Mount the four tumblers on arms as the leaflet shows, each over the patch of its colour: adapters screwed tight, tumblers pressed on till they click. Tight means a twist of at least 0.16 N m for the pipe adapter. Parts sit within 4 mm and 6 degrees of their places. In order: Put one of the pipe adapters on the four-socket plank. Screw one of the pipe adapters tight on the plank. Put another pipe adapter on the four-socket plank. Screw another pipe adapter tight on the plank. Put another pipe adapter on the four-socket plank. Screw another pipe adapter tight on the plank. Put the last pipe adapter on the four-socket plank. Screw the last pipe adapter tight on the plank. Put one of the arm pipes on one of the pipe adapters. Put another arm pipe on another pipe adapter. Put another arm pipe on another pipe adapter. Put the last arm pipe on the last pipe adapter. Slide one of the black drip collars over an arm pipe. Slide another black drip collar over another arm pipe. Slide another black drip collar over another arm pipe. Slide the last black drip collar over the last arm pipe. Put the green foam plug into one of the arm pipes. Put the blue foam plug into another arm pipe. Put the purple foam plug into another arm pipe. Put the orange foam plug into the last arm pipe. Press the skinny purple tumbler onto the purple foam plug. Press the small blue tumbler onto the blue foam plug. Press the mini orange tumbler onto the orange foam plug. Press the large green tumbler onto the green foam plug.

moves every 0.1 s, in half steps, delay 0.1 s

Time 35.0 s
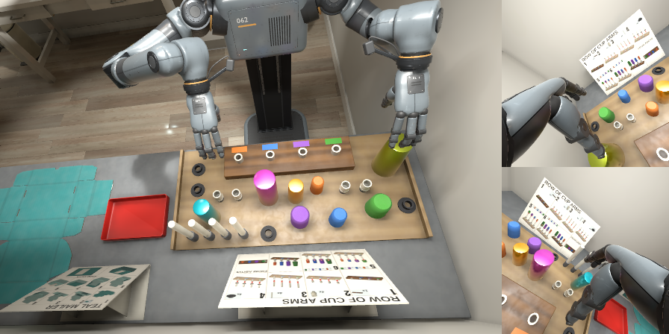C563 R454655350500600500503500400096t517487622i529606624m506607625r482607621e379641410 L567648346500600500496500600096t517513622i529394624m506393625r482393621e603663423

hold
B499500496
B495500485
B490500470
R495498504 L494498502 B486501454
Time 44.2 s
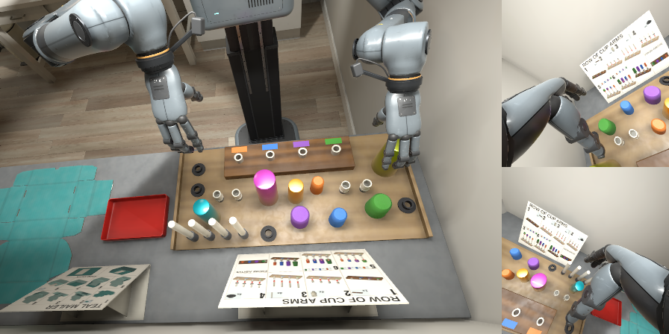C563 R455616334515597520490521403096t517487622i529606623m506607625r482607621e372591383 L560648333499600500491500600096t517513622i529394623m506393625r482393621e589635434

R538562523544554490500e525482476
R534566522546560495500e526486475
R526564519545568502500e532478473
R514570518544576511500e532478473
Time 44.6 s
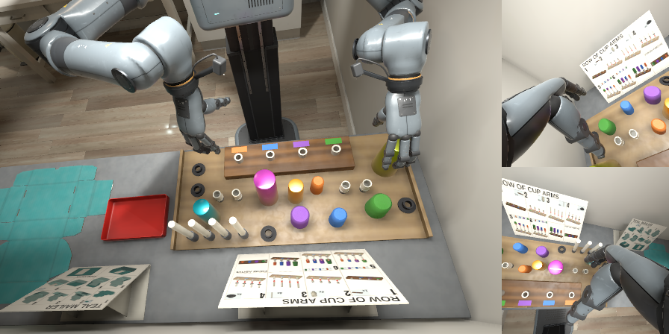C563 R464629340534585540459552425096t517487622i529606623m506607625r482607621e378588377 L560647333499600500491500600096t517513622i529394623m506393625r482393621e589635434

R504568514539582520500e533474477 Le502498499
R493566509534584527500e536474478
R480562504528586534500e533470481
R469556498524586540500e537472480
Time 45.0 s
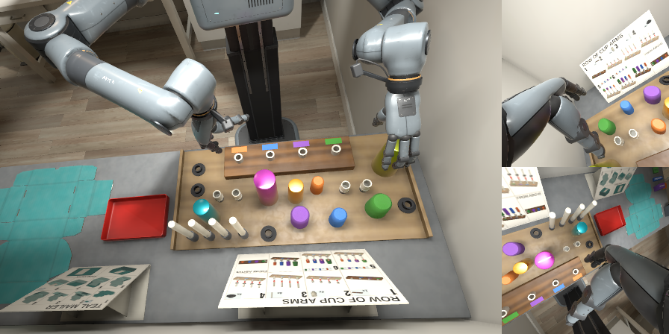C563 R466644343548579539422559479096t517487622i529606623m506607625r482607621e385583372 L560648333499600500491500600096t517513622i529394623m506393625r482393621e589635434

R457548492517584545500e534470483 Le498498501
R450542491512582547500e533470486
R447532488506578548500e530474489
R443522485501572548500e525468493
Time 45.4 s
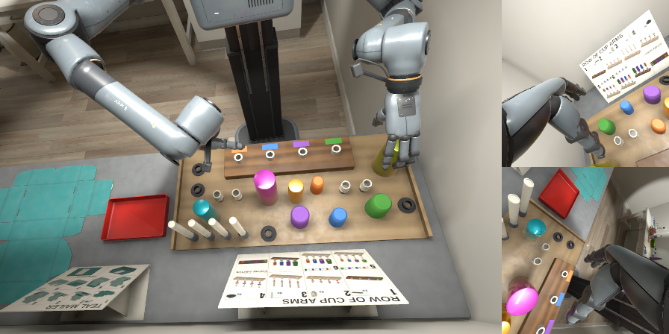C563 R457655342541589521413530540096t517487622i529606623m506607625r482607621e392577369 L560648333499600500491500600096t517513622i529394623m506393625r482393621e589635434

R445514485499566544500e524474494
R449506483497558538500e520476496
R454502485495548535500e516480497
R462500488495538528500e514482498
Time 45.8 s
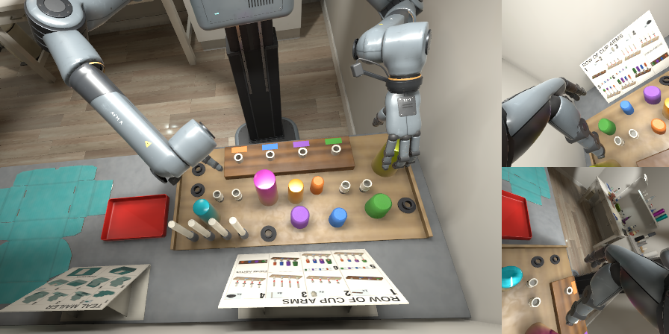C563 R445659338517598506438506578096t517487622i529606623m506607625r482607621e397571368 L560648333499600500491500600096t517513622i529394623m506393625r482393621e589635434

R470498491496530521500e511486500
R482498493497518514500
R492498497499508507500
hold
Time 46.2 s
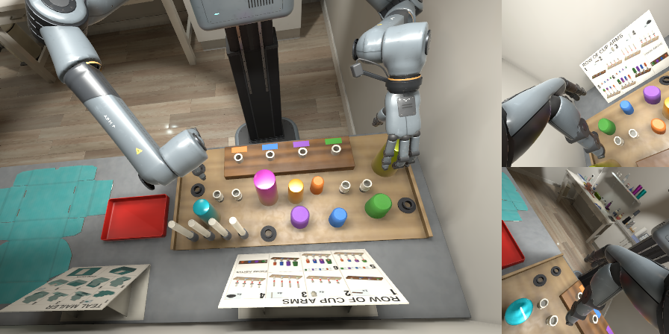C563 R437659335501600501457500590096t517487622i529606623m506607625r482607621e400569367 L560648333499600500491500600096t517513622i529394623m506393625r482393621e589635434

hold
hold
Le514482503
Le538448507
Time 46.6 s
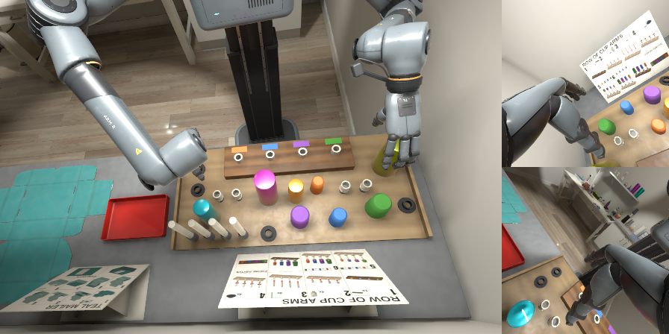C563 R437659335500600500458500591096t517487622i529606623m506607625r482607621e400569367 L560648333499600500491500600096t517513622i529394623m506393625r482393621e589635434

L500498500e552422508
Le549414507
L500498500e542412506
Le535410505
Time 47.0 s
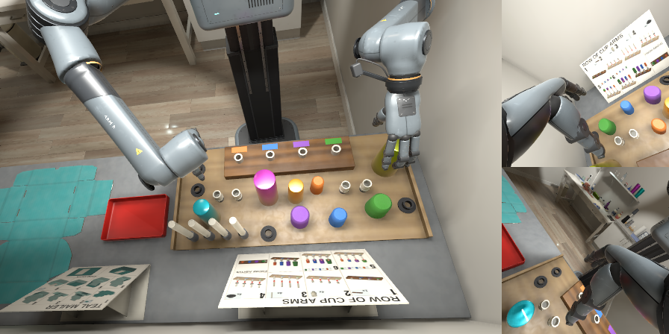C563 R437659335500600500458500591096t517487622i529606623m506607625r482607621e400569367 L560648333500600500491500600096t517513622i529394623m506393625r482393621e598621436

Le529406501
Le520410496
L500498500e513420499
Le507426495
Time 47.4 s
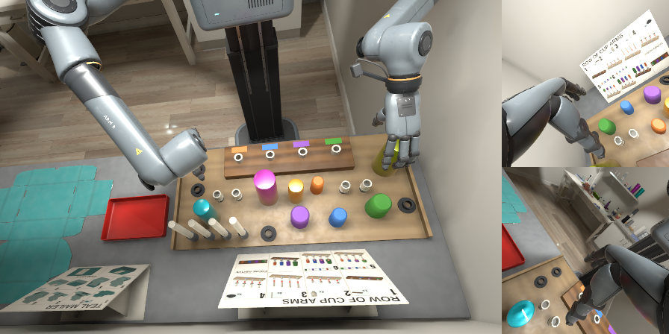C563 R437659335500600500458500591096t517487622i529606623m506607625r482607621e400569367 L560648333500600501491499600096t517513622i529394623m506393625r482393621e604601435

Le504434494
Re500502500 Le500444496
L502498499497500499500e498446496
Le495458493
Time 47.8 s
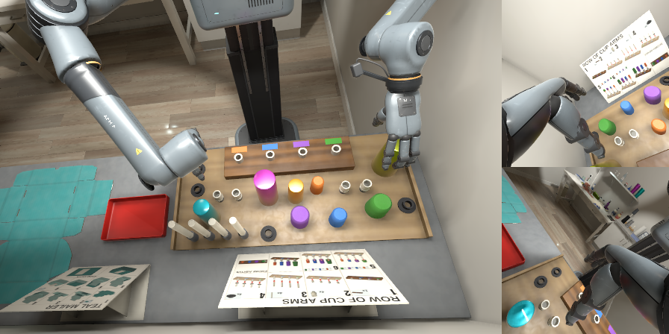C563 R437659335500600500458500591096t517487622i529606623m506607625r482607621e400568367 L560648333499600500491500600096t517513622i529394623m506393625r482393621e605587434

L500498500500500500500e495462493
Le495468493
hold
hold
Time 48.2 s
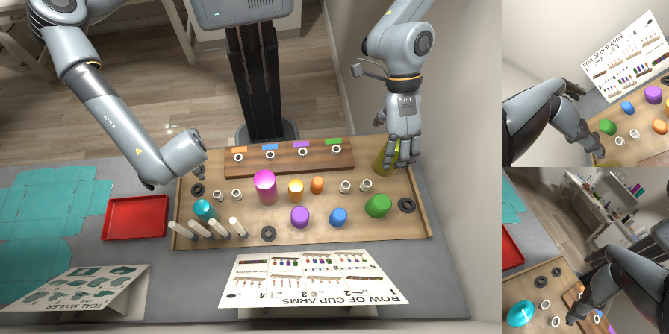C563 R437659335500600500458500591096t517487622i529606623m506607625r482607621e400569367 L560648333500600500491500600096t517513622i529394623m506393625r482393621e604579433

hold
hold
L503518501500490500500t500497501i500503501m500504500r500504500
L506540499500480500500t500491502i499509501m500509500r501510500
L509562500500468500500t500489501i499511501m500512500r501512500
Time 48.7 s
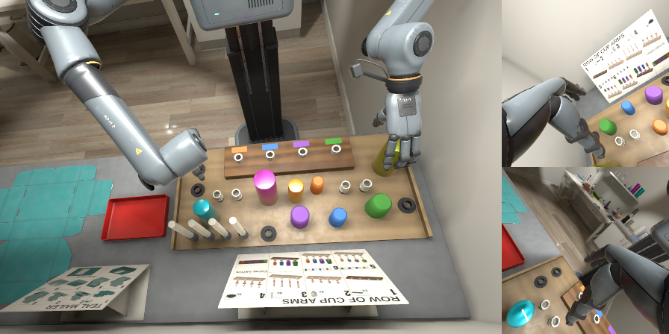C563 R437659335500600500458500591096t517487622i529606623m506607625r482607621e400569367 L560649333500600500488500599096t517512622i529395624m506394625r482394621e604579433

L512576502500456500500t500489501i499512500m500512500r501512500
L513590501498442501500t500489500i499511500m500512500r501512500
L515596500498434501500t500489500i499511500m500512500r501512500
L514596503500430500500t500489500i499510500m500510500r501506500
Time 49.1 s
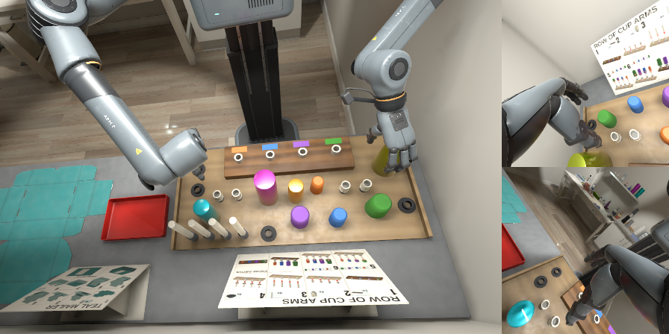C563 R437659335500600500458500591096t517487622i529606623m506607625r482607621e400569367 L562665333499600500458500591071t517498624i527410625m506409625r484410621e604591427

L512594503499428498500t500497500i500504500m500505500r500505500e468584451
L512596502499428498500t500497500i500503500m500503500r500503500e461580451
L513596501499432498500t500497500r500503500e457574456
L514592503500436500500
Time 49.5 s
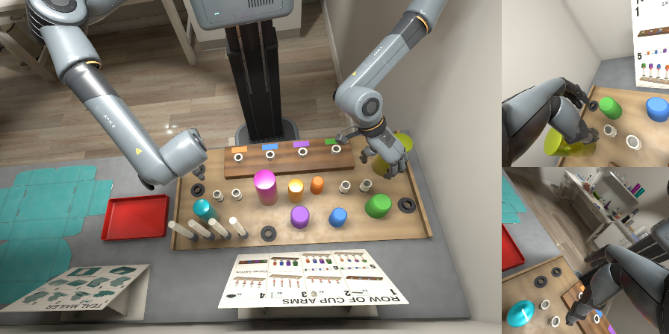C563 R437659335500600500458500591096t517487622i529606623m506607625r482607621e400569367 L566685333499600499418500557054t517490624i527419625m506419625r484418621e598608417

L513586501500444500500t500496500i500503500m500502500
L512574502500456500500t500499500i500500499m500501500
L508560503500468500500i500499500
L505544502499480498500m500499500
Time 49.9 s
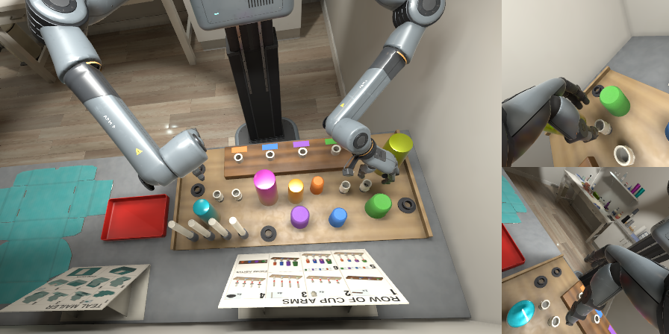C563 R437659335500600500458500591096t517487622i529606623m506607625r482607621e400569367 L568704333499600500402499519048t517486624i526421625m506421625r484420621e588622411

L503532501499490498500
L500516500
L500504500500500500500
hold
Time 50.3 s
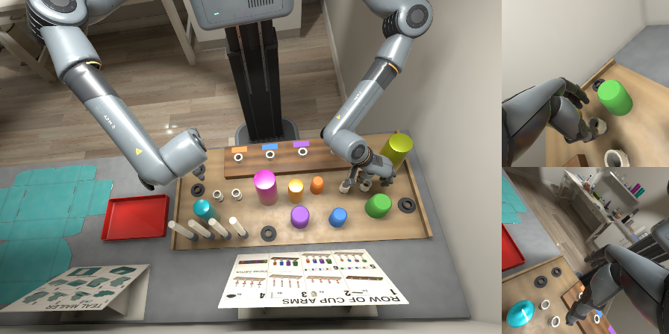C563 R437659335500600500458500591096t517487622i529606623m506607625r482607621e400569367 L569711334500600499400500509050t517486624i527420625m506420625r484420621e584627409

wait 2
Lt500503500i500497501m500499500r500501500
Lt499511501i501488501m500492501r501515495
Lt500520500i502483500m500482501r503533478
Lt500522498i502480498m500478500r502535459
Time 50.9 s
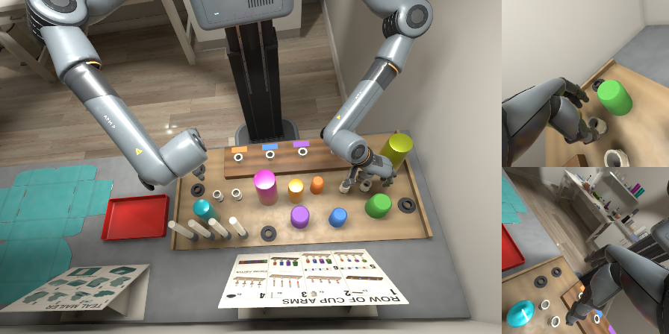C563 R437659335500600500458500591096t517487622i529606623m506607625r482607621e400569367 L569711334500600499400500509064t517494625i527411626m506415625r485430618e584627409

Lt500515497m500482499r501521457
Li501493498r500508473
Lt500503499r500502490
Lr500500494
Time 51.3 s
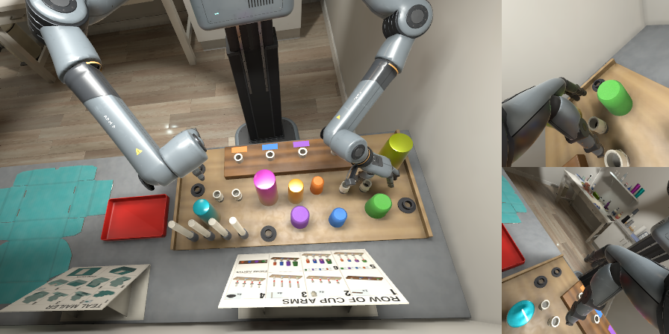C563 R437659335500600500458500591096t517487622i529606623m506607625r482607621e400569367 L569711334500600499400500509096t516512622i529395624m506393625r487460571e584627409

Lt500498501i500502501m500503500
Lt500493502i499507501m500508500
L500498500t500489502i499511501m500511500
Lt500487501i499511500m500511500
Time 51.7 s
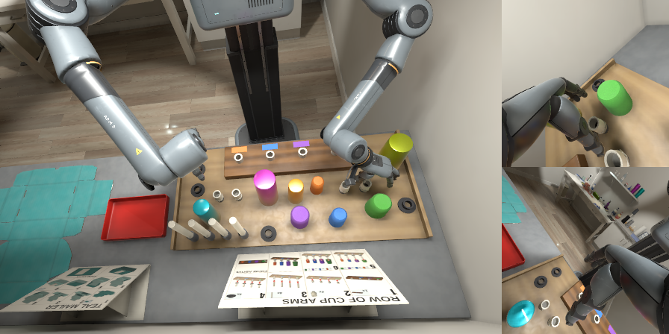C563 R437659335500600500458500591096t517487622i529606623m506607625r482607621e400569367 L569711334500600499400500509092t517509623i528402625m506399625r487460567e584627409

L499502503i499509499m500511500
L496516506i499508499m500512500
L493530509t500495499i499509500m500512500
L495536509t500491500i500505500m500505500
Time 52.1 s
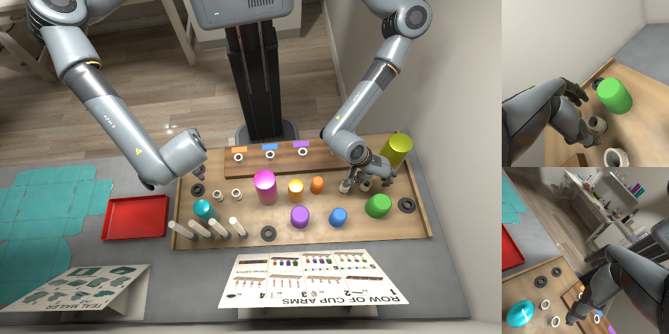C563 R437659335500600500458500591096t517487622i529606623m506607625r482607621e400569367 L569713334500600500400500509066t517497624i527415625m506414625r487460567e584627409

L498538505t500494500i500501500e486510493
L499534503502500499500t500493500i500504500m500505499r500500499e488508492
L497524499t500501500i500502500m500503500r500501500
L498512501t500497500r500500501
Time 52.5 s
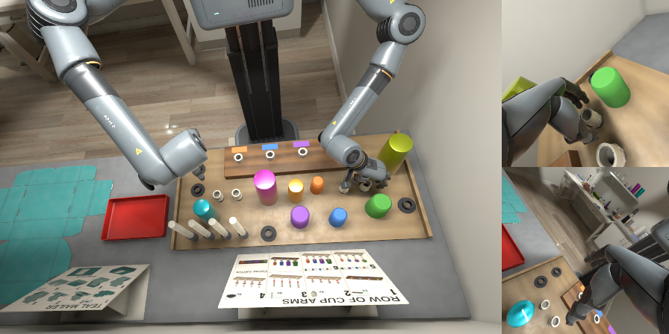C563 R437659335500600500458500591096t517487622i529606623m506607625r482607621e400569367 L568721335500600500400500509052t517488624i527420625m506420624r487460566e581630408

Lt501489499i500505499m500505499r500500499
Lt500499500i500499500m500499500r500499500
Lt500501500i500499500m500498500
Lt499499500i500502500m500502500r500500501
